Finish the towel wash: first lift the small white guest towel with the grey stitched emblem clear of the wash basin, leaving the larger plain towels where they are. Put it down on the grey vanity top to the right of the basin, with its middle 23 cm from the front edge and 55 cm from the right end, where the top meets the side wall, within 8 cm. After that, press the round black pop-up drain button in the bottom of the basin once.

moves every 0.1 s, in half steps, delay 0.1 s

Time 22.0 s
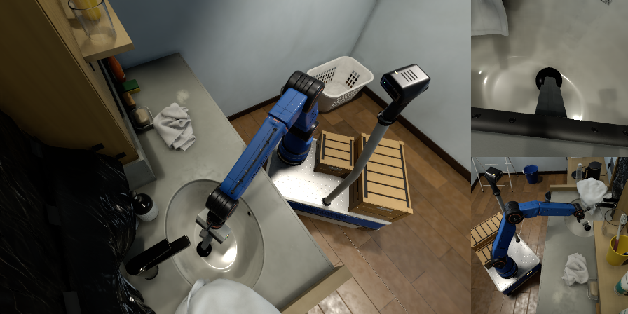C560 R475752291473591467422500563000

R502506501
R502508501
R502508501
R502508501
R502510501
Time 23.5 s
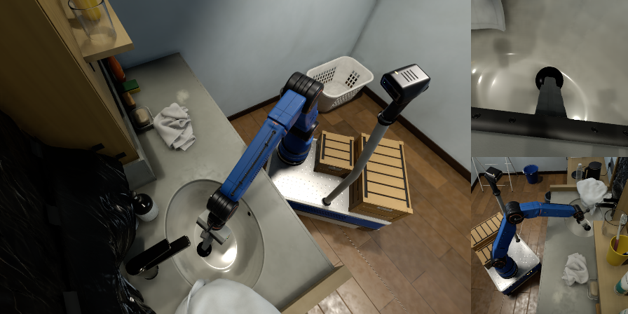C560 R475755291473590467422500563000

R502476501
R503450503
R508418507
R514400515
R522390524
R529392533501500498538
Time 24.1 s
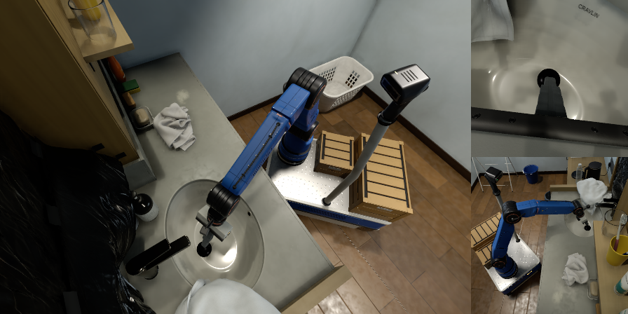C560 R477738293473591467422500563000

R533390539
R533392539500500500540
R531392537500500500540
R531390537500500500540
R533390539500500500540
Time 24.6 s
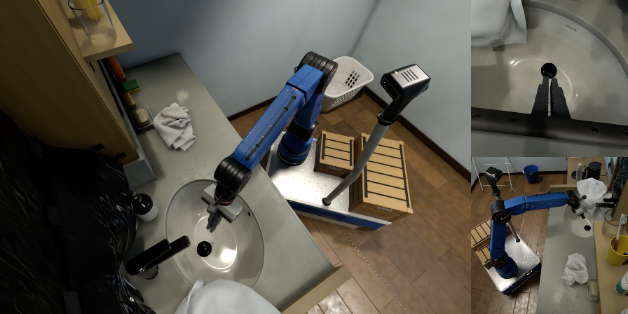C560 R485711303473591467422500563036

R534392537500500500540
R531402535500500500540
R526412531500500500540
R522432527501500498526
R517448520
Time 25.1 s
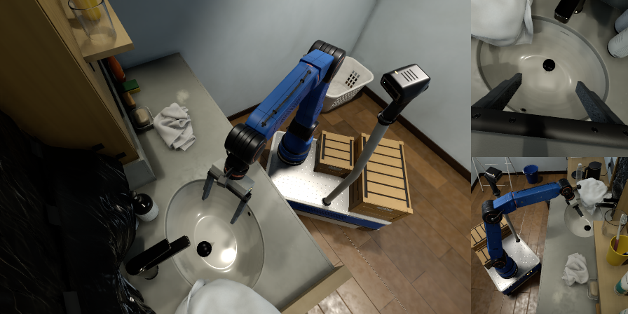C560 R492686312473590467422500563128

R509472511
hold
R503496500
hold
hold
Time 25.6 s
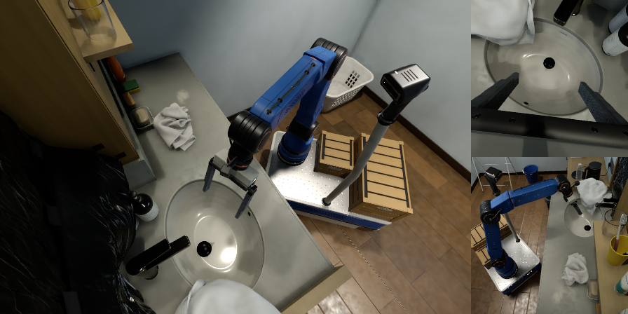C560 R493681313474591467422500563127

hold
hold
R502496501
hold
hold
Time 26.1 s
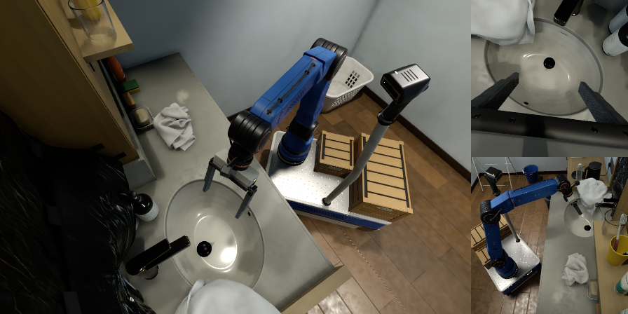C560 R493681313474591467422500563127

hold
hold
hold
hold
hold
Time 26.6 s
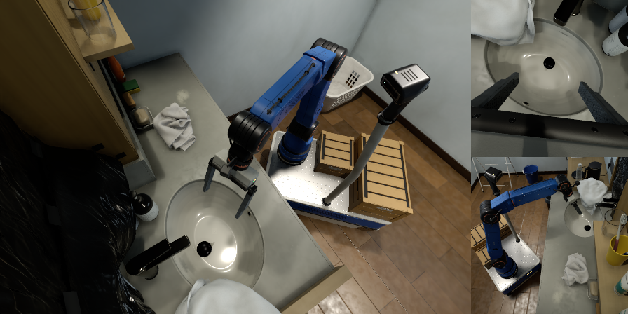C560 R493681313474591467422500563127

done
